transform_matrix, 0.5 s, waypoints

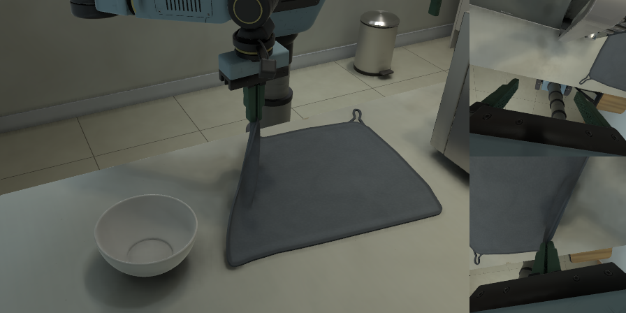R 438 -284 1130, -1 4 -100, 2 -100 -4, 2. L 409 189 1251, 0 0 -100, 0 -100 0, 110. Camera 1168 -666 1621, -74 35 -58, 42 91 0
right matrix: 1.000 0.016 -0.014 0.438 0.017 -0.999 0.035 -0.284 -0.014 -0.036 -0.999 1.130; gripper: 0.002
left matrix: 1.000 0.000 0.000 0.409 0.000 -1.000 0.000 0.189 0.000 0.000 -1.000 1.251; gripper: 0.110

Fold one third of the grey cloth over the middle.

right matrix: 0.999 0.043 -0.012 0.423 0.043 -0.999 0.021 -0.236 -0.011 -0.021 -1.000 1.104; gripper: 0.003
left matrix: 1.000 0.000 0.000 0.409 0.000 -1.000 -0.001 0.189 0.000 0.001 -1.000 1.251
